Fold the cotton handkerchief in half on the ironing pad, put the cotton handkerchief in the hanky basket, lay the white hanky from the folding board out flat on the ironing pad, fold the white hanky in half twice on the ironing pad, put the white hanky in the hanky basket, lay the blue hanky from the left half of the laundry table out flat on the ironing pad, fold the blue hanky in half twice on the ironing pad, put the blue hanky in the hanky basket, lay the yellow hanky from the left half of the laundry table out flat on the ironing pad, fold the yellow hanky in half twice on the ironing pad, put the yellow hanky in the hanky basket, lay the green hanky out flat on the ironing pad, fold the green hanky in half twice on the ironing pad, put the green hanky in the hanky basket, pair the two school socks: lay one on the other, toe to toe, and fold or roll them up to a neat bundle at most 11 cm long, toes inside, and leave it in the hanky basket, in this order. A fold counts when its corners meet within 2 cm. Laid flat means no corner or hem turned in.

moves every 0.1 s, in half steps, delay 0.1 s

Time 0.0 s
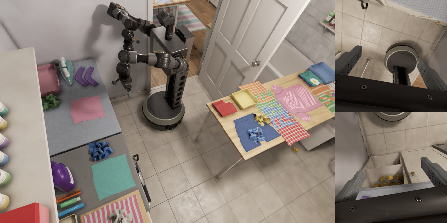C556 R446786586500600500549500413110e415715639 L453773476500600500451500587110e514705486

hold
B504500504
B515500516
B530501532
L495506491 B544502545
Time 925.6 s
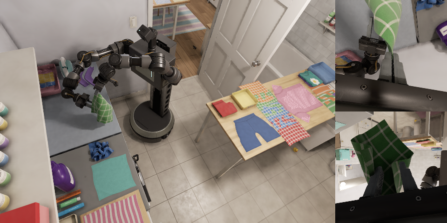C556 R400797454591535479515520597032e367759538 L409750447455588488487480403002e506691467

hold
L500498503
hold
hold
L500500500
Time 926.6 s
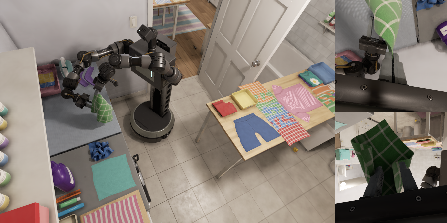C556 R400797454591535479515520597032e367759538 L409750447455588488487480403002e506691467

hold
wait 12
R506502503500500500496
R510504504
R513504504500500500495
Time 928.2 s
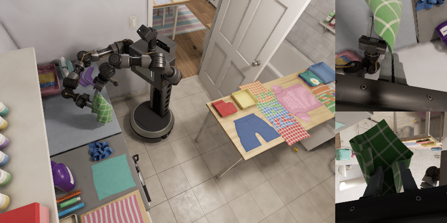C556 R401797454591535479515520597030e367759538 L409750447455588488487480403002e506691467

R516506501500498500496
R514506500
R513504499
R508502500
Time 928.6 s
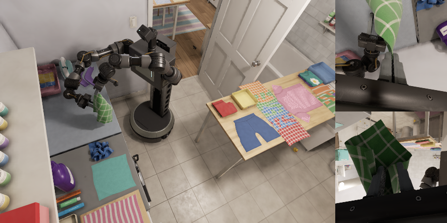C556 R403798454591535480514520597024e367760538 L409750447455588488487480403002e506691467

hold
hold
hold
hold
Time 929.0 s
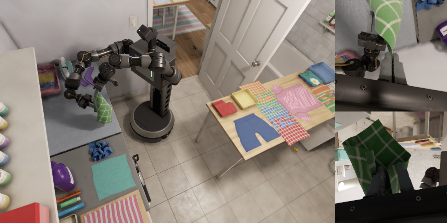C556 R404799454591535479514520597024e366760538 L409750447455588488487480403002e506691467

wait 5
R500500500500500500495
hold
R500500500500500500495
R500500500500500500495
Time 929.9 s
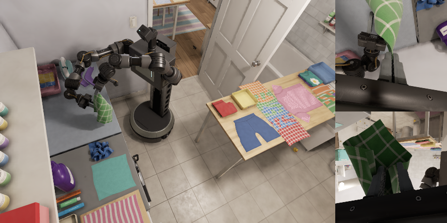C556 R404799454591535479514520597019e366760538 L409750447455588488487480403002e506691467

hold
hold
R500498500500500500496
hold
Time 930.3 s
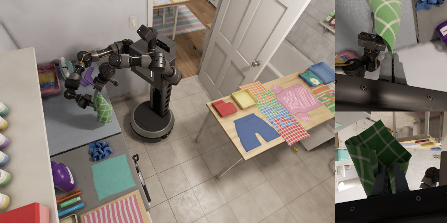C556 R404799454591535479514520597014e367760538 L409750447455588488487480403002e506691467

R501498501500502500497
R501500501
R500500500500500500497
R500500500
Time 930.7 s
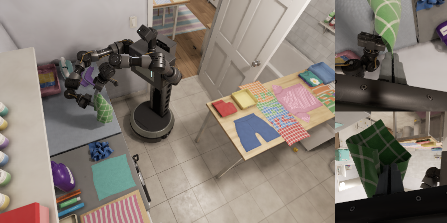C556 R404798454591535479515520597002e366760539 L409750447455588488487480403002e506691467

hold
hold
hold
R500500500500500500504
hold
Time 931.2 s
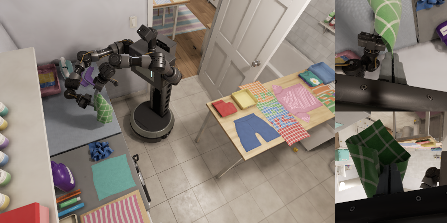C556 R404798454591535479515520597002e366760539 L409750447455588488487480403002e506691467

R499500501 L500500500500496500500
R494496503503504500500 L501500499504490501500
R489494506506508500500 L501500499506482503500
R484492507507512499500 L500502497510474504500
R482492507508514497500 L500502497510470504500
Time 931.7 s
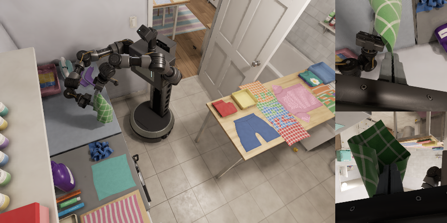C556 R403798455591536477517518597002e365759540 L409750447455588487494483402002e506691467

R480492509508514497500 L500502497513468504500
R480490509510514499500 L501502496513468504500
R480490509510514499500 L501502496513468504500
R479490507510514499500 L501502496513466504500
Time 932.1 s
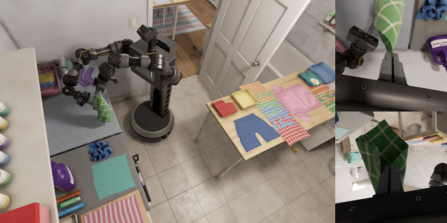C556 R399796457589536471527512596002e362760546 L409750446455588485517491402002e505692466

R480492509508512497500 L501502499511466506500
R480490509507514499500 L500502497511468506500
R480490509508514500500 L501502496511468506500
R480490509507514501500 L501504496514468506500
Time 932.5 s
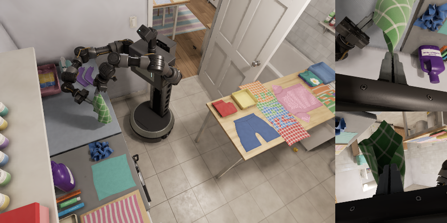C556 R395794458586536464536506593002e359760551 L409751445456588481540500408002e504693465

R483490509506514503500 L504504496514468506500
R486488509503514506500e485486535 L503504494513466507500
R486486509501514510500 L503504494510468507500
R487486510500514511500 L504504496511468508500
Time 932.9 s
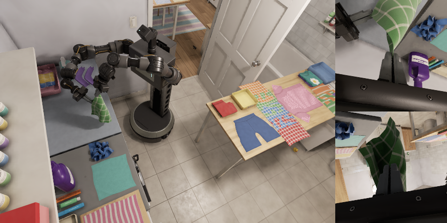C556 R391792460581540457545503589002e356758557 L409752444457588480560511420002e503695463

R489486509501516513500 L504504493513468507500
R489486509500516514500 L504506493513468507500
R489486509500514514500 L503508494511468508500
R489486511500514514500 L504506496511468508500
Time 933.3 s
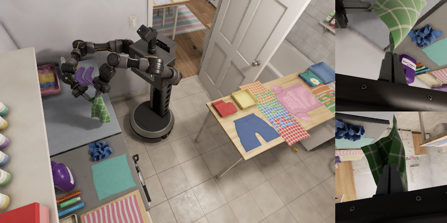C556 R388789462571548448555508583002e353753566 L410753443457587477577522440002e503696461

R490484510500514514500 L504506496513470510500
R487484510499514516500 L506506494513470510500
R489486509499514516500 L506508491511468508500
R487486510499514516500 L504506493513468507500e500502497
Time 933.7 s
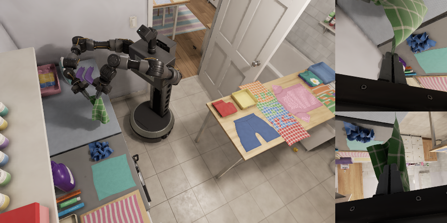C556 R386787464562554442562513578002e352750570 L411754442457587475585531458002e504698459

R489484511500516517500 L504508493513468507500
R487482513503516520500 L506508494511468508500
R489480511504516521500 L507510496511468511500
R492480511507516524500 L510510496513468510500
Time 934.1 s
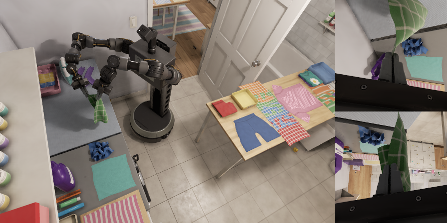C556 R383783466548561436568521571002e352745575 L411756441458587473590538482002e503699458

R492478511507516527500 L510510493513468510500
R490478513509516528500 L510510493511468508500
R489478514509518528500 L510512496511468508500
R490476513510518530500e527438493 L508512497511468508500
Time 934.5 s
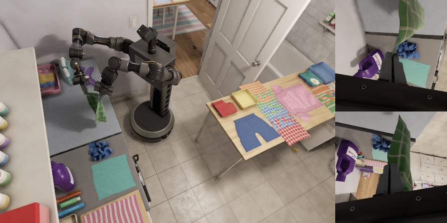C556 R381779469529571435571530564002e355735576 L413758439458586471589545506002e504701455

R490476513510518530500e531436489 L508512494510468510500
R492476511513516530500 L507512493510472510500
R493478510514516528500 L504512490509474508500
R494478509516516530500 L500512489509476508500
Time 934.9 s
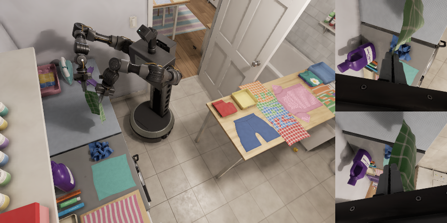C556 R379774471505579439571540558002e360723574 L415761438459586468582550529002e504702453

R494482509517514528500 L499512487507480507500
R496482507518514527500 L499510487507482507500
R497480506518514527500e563444456 L499510487506482506500
R497480506518514527500e571438460 L499510487506482506500
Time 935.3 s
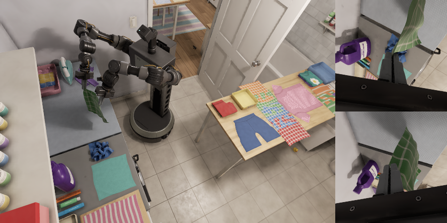C556 R378770473484584449568547556002e370712566 L415763436460585467574552543002e503705451

R499480507517512525500e573440466 L499510487504484507500
R497482508514512523500e568450471 L499508490504486507500
R497488506510508516500e554464480 L499506493504490504500
R497492503507506510500e538476487 L499504496501494501500
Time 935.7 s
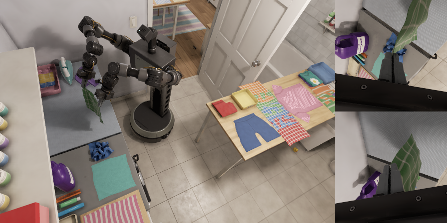C556 R377766474463585463564552556002e386699558 L414765433460585465565553554002e502707449

R499496501
L499500501500498500500
hold
hold
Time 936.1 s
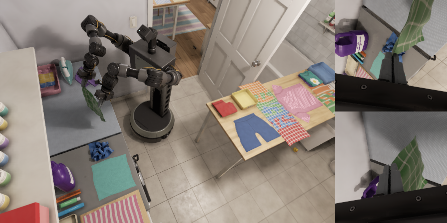C556 R377766475460585465564553556002e389698557 L414766433460585465564553556002e502707450

hold
hold
hold
hold
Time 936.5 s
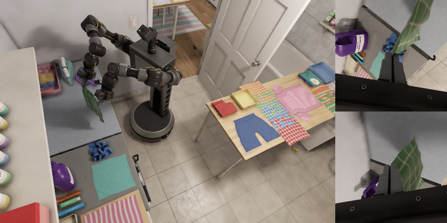C556 R377766475460585465564553556002e389698557 L414765433460585465564553556002e502707450

hold
hold
hold
hold
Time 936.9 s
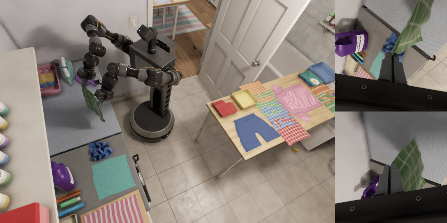C556 R377766475460585465564553556002e389698557 L414765433460585465564553556002e502707450

B500500497
B500500485
L500500500 B500500467
R496500504 L496500504 B500500450
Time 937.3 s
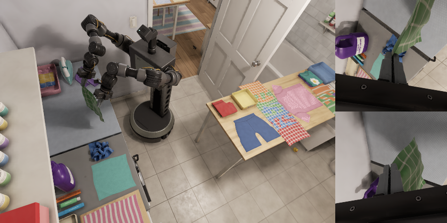C556 R375766478459585467565553554002e389698559 L411765435459585466565553554002e500707450

R493500507 B500500441
B500500442
B500500450
B500500465
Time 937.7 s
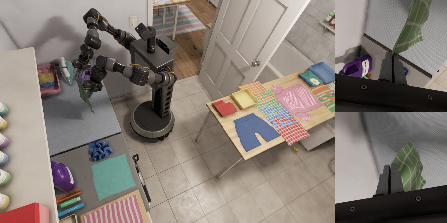C556 R360766505454585474574553541002e389698582 L387766456454585474574553541002e477707453

R506498494 B500500484
R504498493 L504500493
R503500495
hold
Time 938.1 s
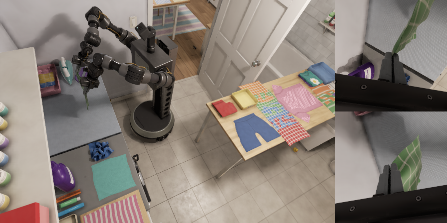C556 R359765508453585476575553539002e390698585 L384765458453585475575553539002e474707453

hold
hold
hold
hold
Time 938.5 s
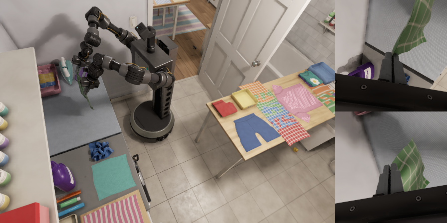C556 R359766508453585476575553539002e390698585 L384765458453585475575553539002e474707453

E502503
E510519
E520539
E525550
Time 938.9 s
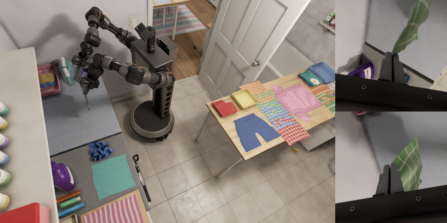C556 R359766508453585476575553539002e390698585 L384766458453585475575553539002e474707453

E520541
hold
hold
hold
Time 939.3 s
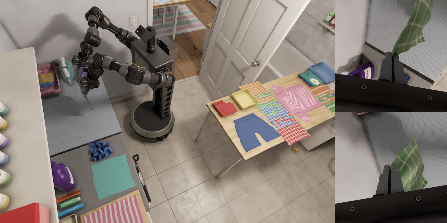C556 R359766508453585476575553539002e390698585 L384766458453585475575553539002e474707453

hold
hold
hold
hold
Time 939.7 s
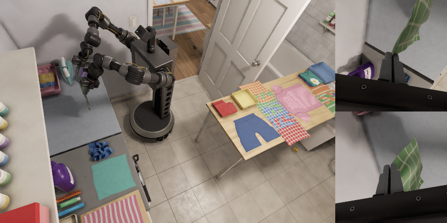C556 R359766508453585476575553539002e390698585 L384766458453585475575553539002e474707453

hold
hold
hold
hold
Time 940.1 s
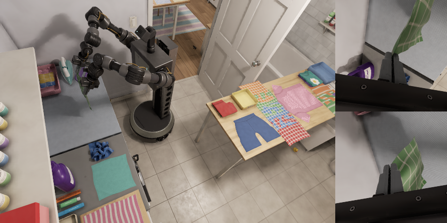C556 R359766508453585476575553539002e390698585 L384766458453585475575553539002e474707453

hold
hold
hold
hold
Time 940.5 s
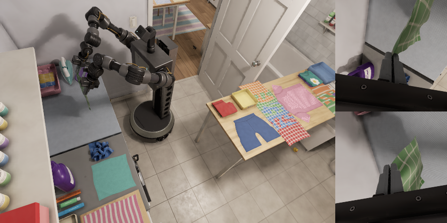C556 R359766508453585476575553539002e390698585 L384766458453585475575553539002e474707453

hold
hold
hold
hold
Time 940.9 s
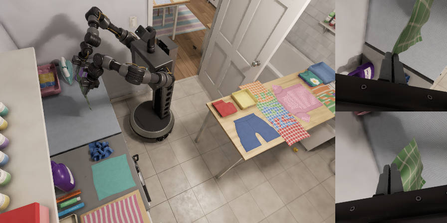C556 R359766508453585476575553539002e390698585 L384766458453585475575553539002e474707453

hold
hold
hold
R492502491 L492502491
R482506484 L483506482
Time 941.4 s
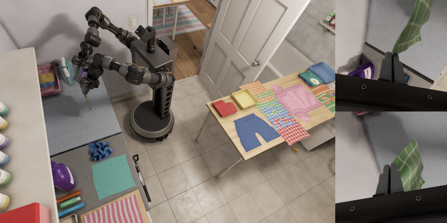C556 R359766508453585476575553539002e390698584 L384765458453585475575553539002e474707453

R470512473 L473510472
R465514466 L465512466
R462512464 L462514464
R464512465 L462514464
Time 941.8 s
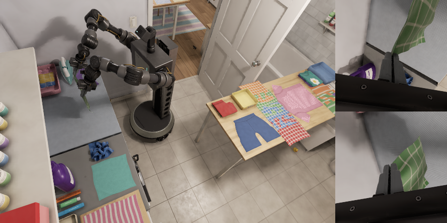C556 R353767503453585476576553539002e389701580 L379767453453585476575553539002e471710454

R462512467 L464512465
R462512467 L465512466
R461512466499498502500 L464512465
R462514467 L462514467
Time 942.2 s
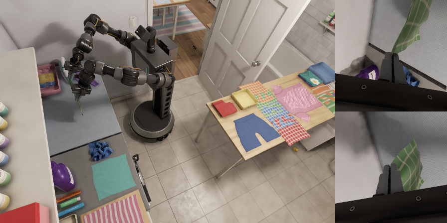C556 R346770496453585476576553539002e388705573 L372770446453585476575553539002e465714455

R460518470 L461518468
R460520473e501524466 L460518473
R459522474 L459522474
R460522477 L461524476
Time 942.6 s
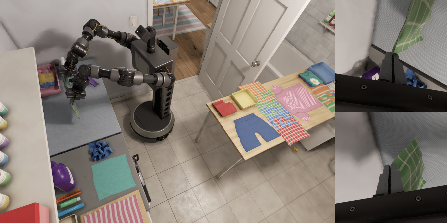C556 R337774490453585476575553540002e387711566 L364774439453585476575553539002e458720460

R458524479 L458524476
R458524479e490544470 L458526476e445556556
R463528480 L460528480e447566558
R466532485 L466530482e458566543
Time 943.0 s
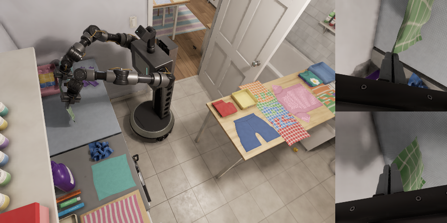C556 R328779484453585475575553540002e386721557 L354780434453585476575553539002e445734472

R483538492 L483536490e484536508
R503542502 L504544498e511502468
R523536512497500500500 L526540509
R536528519 L538528519502500501500
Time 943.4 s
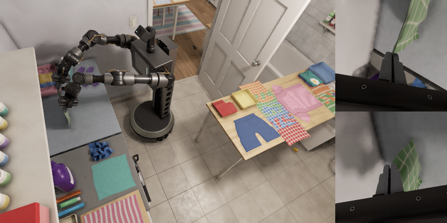C556 R325788484453585475575553539002e383724558 L352788432453585475575553539002e445737467

R542520524497498500500 L545514524500502503500
R545516526497498500500 L546512525500502503500
R545514526 L546512525502502501500
R544514525498500499500 L545514526502502501500
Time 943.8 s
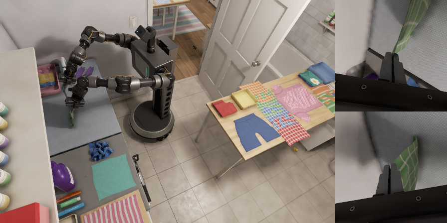C556 R333792488453584473574555539002e379722565 L359791436451584475574555539002e455732454

R545516524498500499500 L544516525502502501500
R545518524497498500500 L545518524502502501500
R545520524 L545520524502502501500
R542522524 L543522522
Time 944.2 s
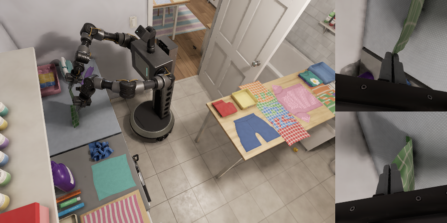C556 R343795493453583471574556539002e376721572 L370795442450583477574555538002e464732443

R540524523e498496509 L540526523502500501500
R539528522500500500500e498498506 L539530522
R537532520e496502505 L537532520
R536532519498500499500 L537532520502502501500
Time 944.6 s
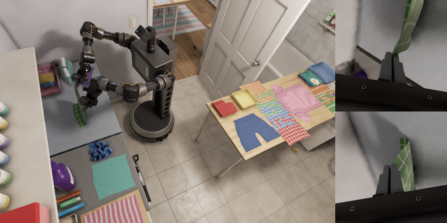C556 R350800497452583471573556539002e376720573 L377800446449583477573556539002e468733438

R536534519 L536534519
R537534520 L536534519
R537536518499498502500 L536534519
R534536518 L536536519
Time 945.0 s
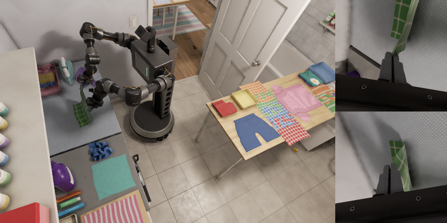C556 R358807501453583470574556538002e374722574 L385807450448583478573556538002e471736434

R532538517 L532540517
R530540517 L531540516502502501500e508514489
R529540514 L528542516e504518491
R529542514498500499500 L529542514
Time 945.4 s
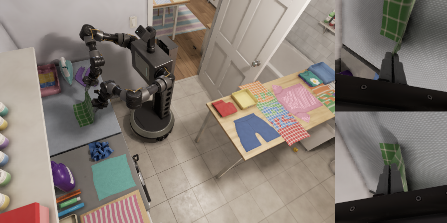C556 R365815504452582469573557538002e374726571 L392814453448582478573556538002e473739431

R530542517e502518481 L529542514
R530542517 L529540514499500502500
R531540516 L530542517
R530540517499500502500 L532540517
